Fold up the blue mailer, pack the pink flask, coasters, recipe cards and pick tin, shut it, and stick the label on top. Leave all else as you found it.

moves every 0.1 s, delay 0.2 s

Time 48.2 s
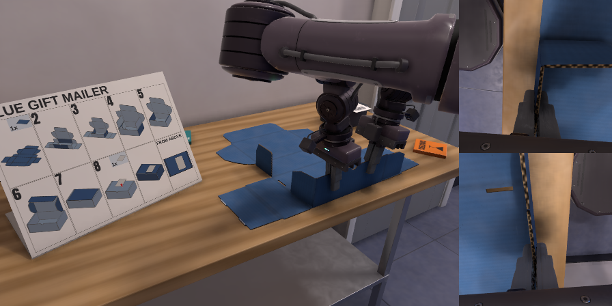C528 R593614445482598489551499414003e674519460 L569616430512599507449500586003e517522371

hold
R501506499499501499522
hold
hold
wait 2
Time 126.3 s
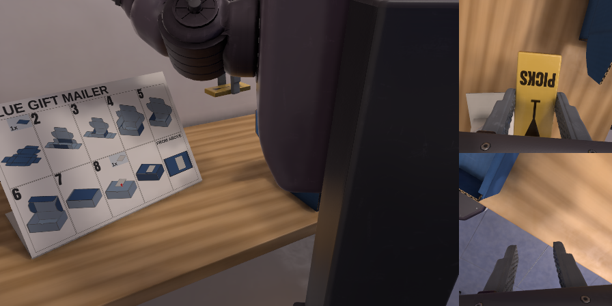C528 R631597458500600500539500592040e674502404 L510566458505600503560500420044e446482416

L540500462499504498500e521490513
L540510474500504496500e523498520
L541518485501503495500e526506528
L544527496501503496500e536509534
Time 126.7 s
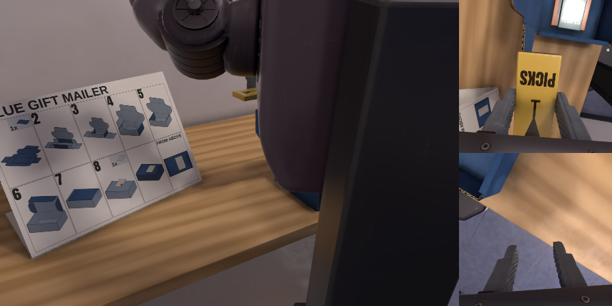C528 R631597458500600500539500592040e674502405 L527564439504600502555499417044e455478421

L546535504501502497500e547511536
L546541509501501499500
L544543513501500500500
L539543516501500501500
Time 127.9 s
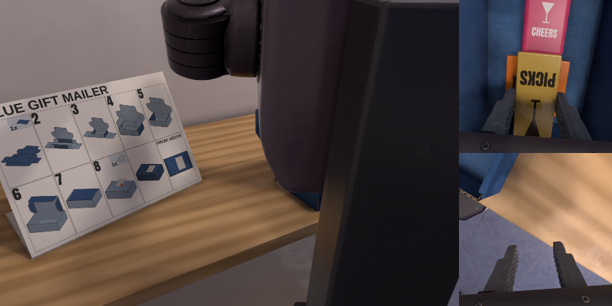C528 R631597458500600500539500592040e674502404 L563614446506600504552500415044e500502449

hold
L499499499500500500500
hold
hold
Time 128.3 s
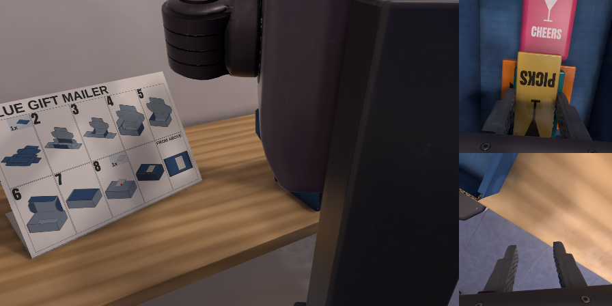C528 R631597458500600500539500592040e674502404 L563618446506600504552500415048e500504450

hold
hold
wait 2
L498500499
L497500499
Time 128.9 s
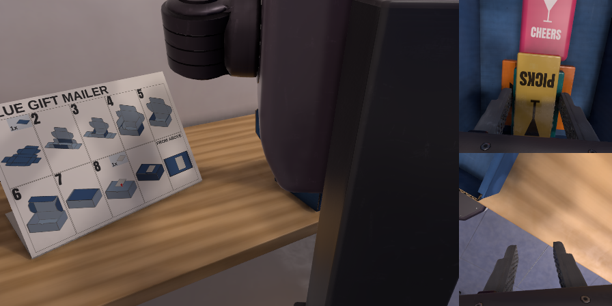C528 R631597458500600500539500592040e674502404 L564618446506600504552500415054e500504450

hold
hold
hold
L499486500
L499470500500500500496
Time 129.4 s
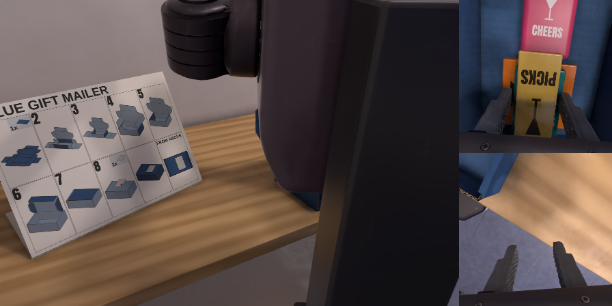C528 R631597458500600500539500592040e674502404 L563618446506600504552500415054e500504450

L497455498
L495448494
L492455492e485472489
L491468491500500500496
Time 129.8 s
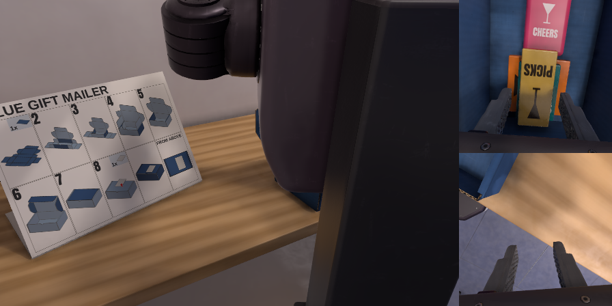C528 R631597458500600500539500592040e674502404 L563603446506600504552500415051e494493446

L493483493
L497495497500500500496
hold
hold
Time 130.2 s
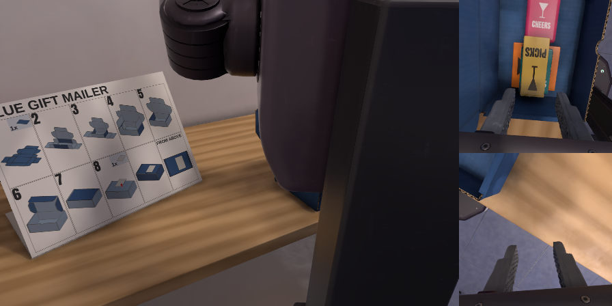C528 R631597458500600500539500592040e674502405 L560592443506600504552500415042e490488444

hold
hold
B499498502
L499500499500500500503 B497493507
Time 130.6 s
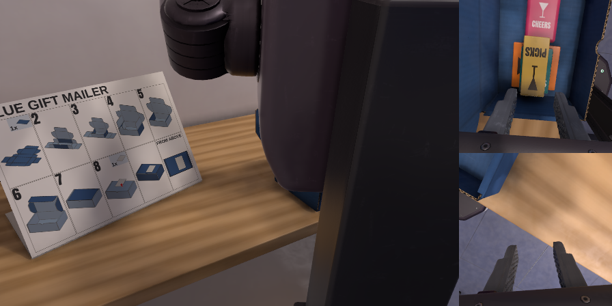C528 R631597458500600500539500592040e674502405 L560592443506600504552500415042e490488444

B495486514
B492478521
B489471528
L501499498500500500503 B487464534
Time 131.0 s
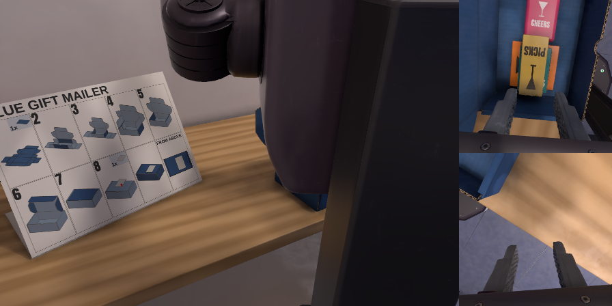C528 R631597459500600500536500593040e678502407 L561592442506600504555500416042e492488439

L501499498500500500495 B485458540
B483453545
B482450549
L500499499500500500505 B482446552
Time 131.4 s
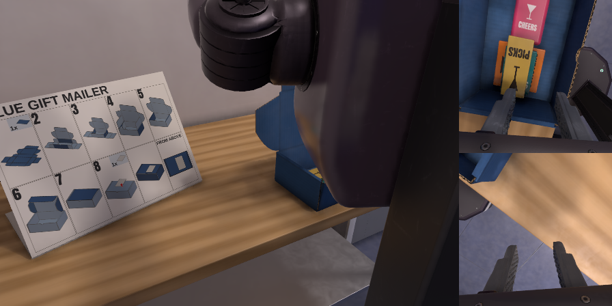C528 R636597461500600500525500597040e689502415 L568592436506600505564500423045e501488424

B481443555
B480441557
B480440558
B480441557
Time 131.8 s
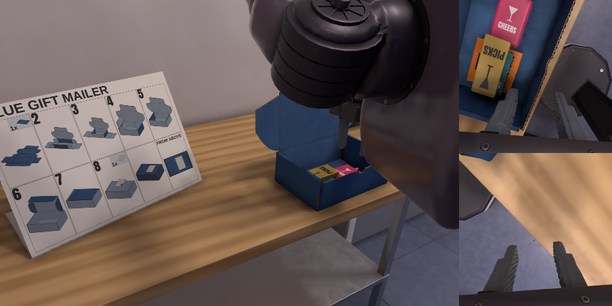C528 R642597464500600500509500600040e702502428 L580592429505600506576500434040e515488406

B480442556
L498500499 B481445554
B482448551
B483452546
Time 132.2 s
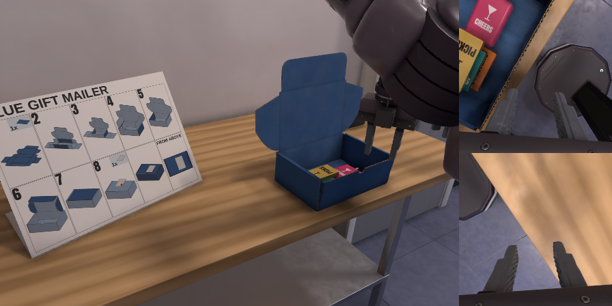C528 R649597470500600500492500600040e712502444 L593592423504600506586500449040e532488390

B485457542
B487463536
B488469530
B491475524
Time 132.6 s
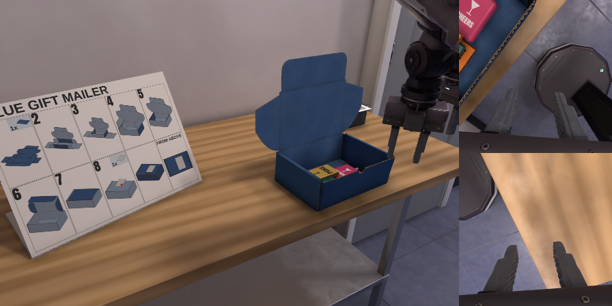C528 R652597474500600500478500598040e719502457 L603592421503600507592500461040e547488379

B494483517
B496490509
hold
hold
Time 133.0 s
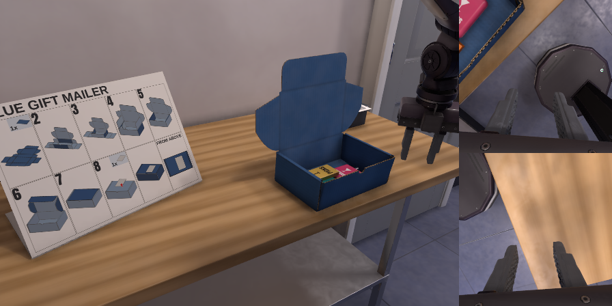C528 R654597477500600500472500596040e721502463 L609592420502600507594500467040e554488376

hold
hold
hold
R486492506497497505500 L485498500501501500500
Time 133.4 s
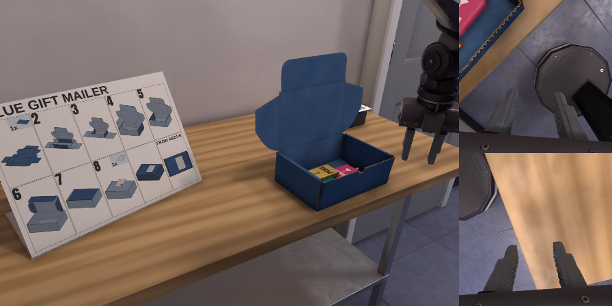C528 R654597477500600500471500596040e721502463 L608592420503600507595500467040e554488376

R468483513494493511500 L467496501502502499500
R452475519492492513500 L451495502503503498500
R443470523492492513500 L443494503504505497500
R439466525494493511500 L439492506505506496500
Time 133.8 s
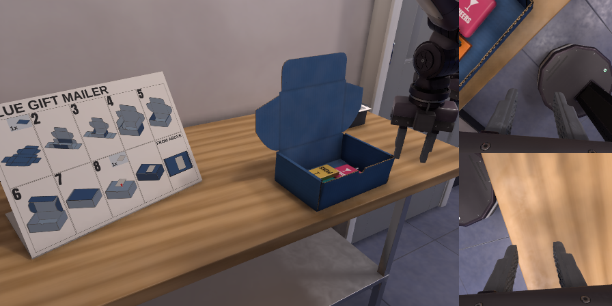C528 R645593481490599493465503594040e717501464 L600591421504600509594500465040e547488367

R441464524496496507500e447484506 L438491508506507495500e479503458
R443464520496496506500 L436489509507509494500e481507459
R445466517495496507500 L432487510508511493500e481517463
R454475510494495508500 L425486513510513492500e483524471
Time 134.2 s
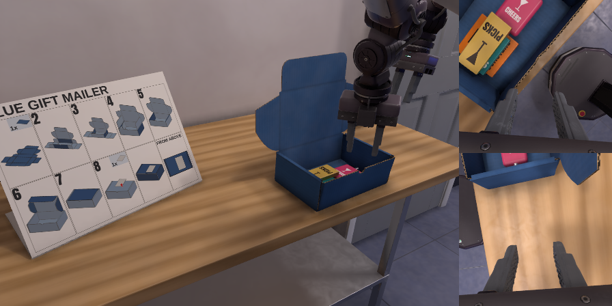C528 R618578492477596482456506590040e696494466 L572588424512598516590497456040e536490347

R466484505494495509500 L421486516511515490500e489521486
R483493502497497506500 L428487518512515490500e497513507
R496497501 L439487521511515490500
R503499500500500501500 L454489521510514490500
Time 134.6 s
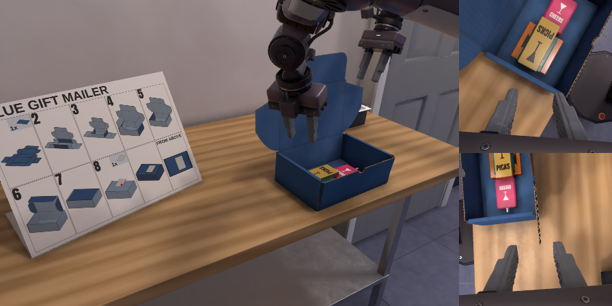C528 R600568496469591472449509585040e682494466 L538582430530592527578492438040e532498340

L468491521509513491500
L483492522508513490500
L495491524508513489500
L501494517506509492500
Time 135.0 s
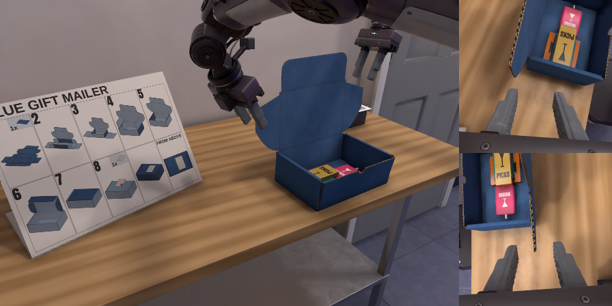C528 R600568497468590472448508585040e682494466 L519578440550581531562492422040e536502358

L503497506503504497500
hold
hold
R501499498
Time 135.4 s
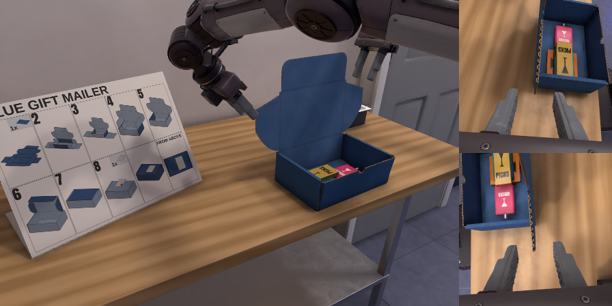C528 R600568497468590471448509585040e682494466 L518576446561574530551492415040e539506366

hold
hold
R500501499 L503500500
R500501498
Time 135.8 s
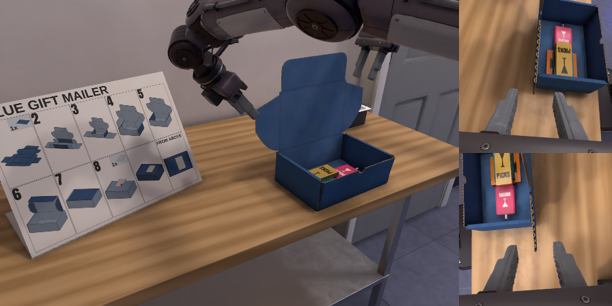C528 R600568497468590472448508585040e682494466 L518576446560574530552492415040e539507366

hold
hold
hold
R500505497500500500497 L506504500500500500496
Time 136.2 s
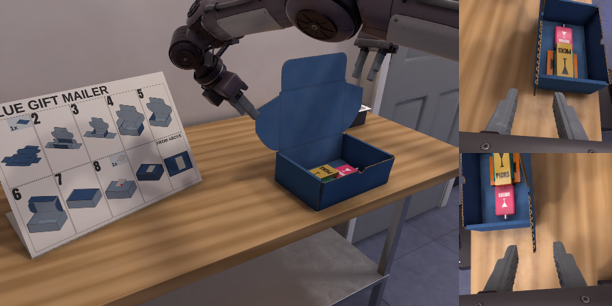C528 R599569496468590472448508585040e682495466 L519576446560574530552492415040e539507366

R498511494500500500491 L510510502500500500491
R495517492 L514515504
R494521491500500500485 L515516506500500500490
R494523491 L516518505
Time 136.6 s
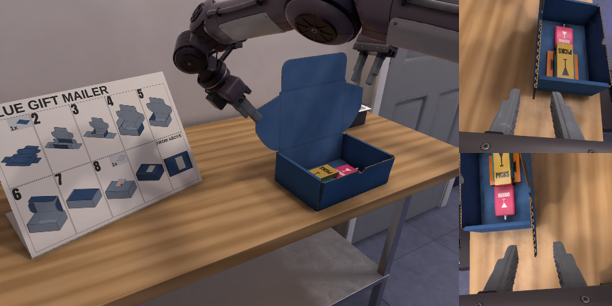C528 R598573495468590471448509585040e682497467 L522580448561574530552492415031e538508366

R495521492500500500468 L516516505500500500475
R497512494 L510509502
R500504497
hold
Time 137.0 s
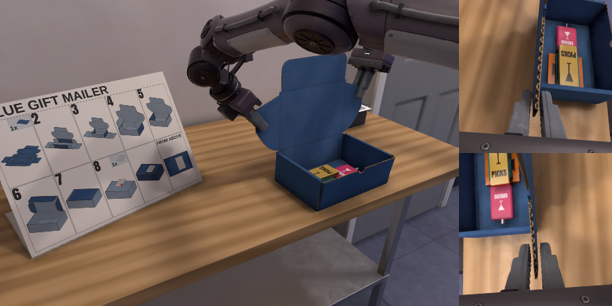C528 R595582492468590471448509585003e680501468 L527587450561574529552491415003e538511366

R501500498500503500500 L502500498500498500500
R502500494500514499500 L505500495499487501500
R503499489501525499500 L508500491499475502500
R503498485502532498500 L512499490499470502500
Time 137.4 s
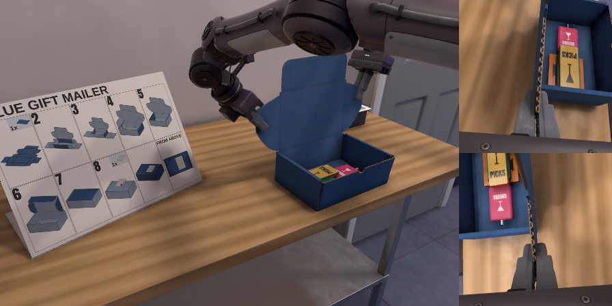C528 R596582491467591474456509589002e684502468 L528587450557574534559491420002e535511361

R502498484501534498500 L513499491499468502500
R499499485501535498500 L514499493499466502500
R498499486501535498500 L515499494499466502500
R497499486501535498500 L516499496499467502500
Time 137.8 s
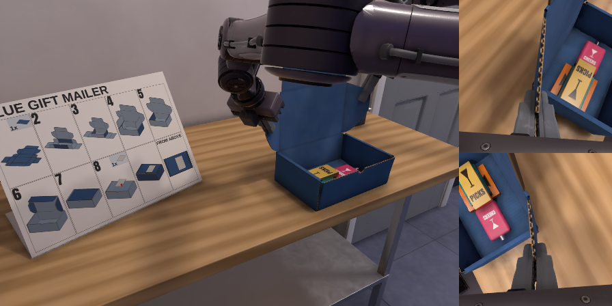C528 R597581486462592496506507600002e695505470 L533586446531577555590494457002e528516335

R496499486501535498500 L517499497499468501500
R496500485502534499500e477495499 L518500498501468502500
R496501484504534501500e473494498 L519501498502467503500e501499516
R497502483505533503500 L519502497504468503500e501499526
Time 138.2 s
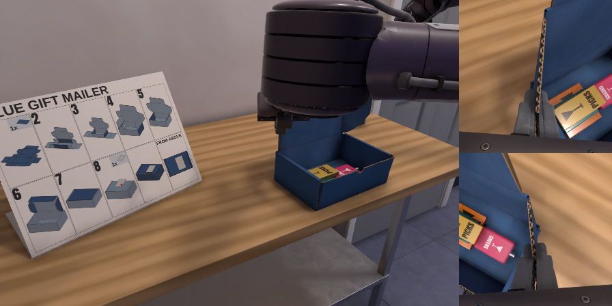C528 R595581480467593519556503583002e691504470 L539586445497578563600498508002e527518328

R498503482508530505500e467493495 L518504496506470504500e504502533
R502506481513521509500e472489493 L516507493512477506500e502509523
R506509481517513511500e477489492 L515509490516485508500e501514509
R507508484515506510500e480491493 L512509490514492507500e500512501
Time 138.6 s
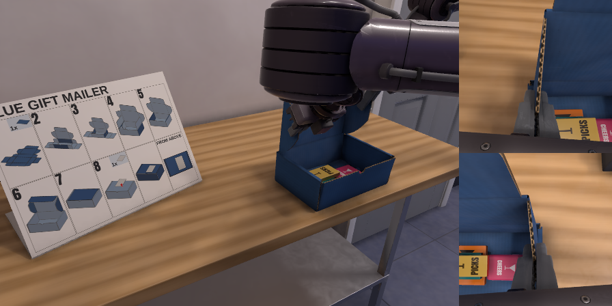C528 R594582474474588540584500554002e681502468 L546587444466571562588501547002e528518337

R506507489512502507500e484495494 L508508493511498506500e500497498
R505507493510501506500e484501496 L506508496509500506500e501486507
R504506494510500506500e482502495 L507508496509500506500e504477521
R504506494509500506500e480499492 L506507496509500505500e509476534
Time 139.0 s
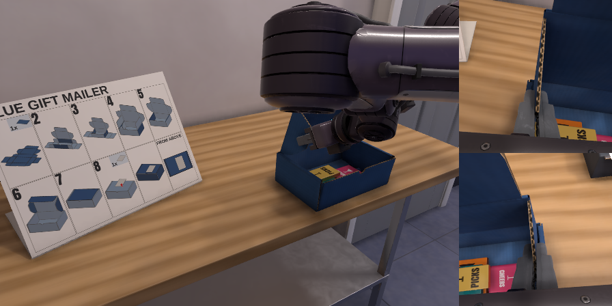C528 R596586467466573560588502547002e671498465 L550591440452550572583498556002e528519339

R504505494507500504500e480498492 L506507498507501504500e507494527
R503503495505499503500e484499493 L504505498505501504500e503517515
R502503495505499503500e485499493 L504505497505501503500e501532508
R502503496505500503500e484500492 L504505498505502503500e501540505
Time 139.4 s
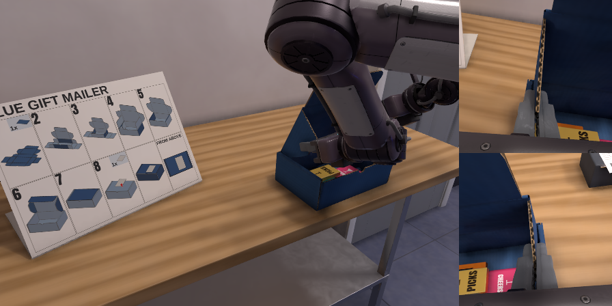C528 R598589466462564567588503547002e664498462 L551594439449539577582497556002e530513349

R501502496504500503500e485501493 L503504497505501504500e502542500
R501501497e492501496 L501503496e501529497
L502501497501500501500e500512498
L502500499
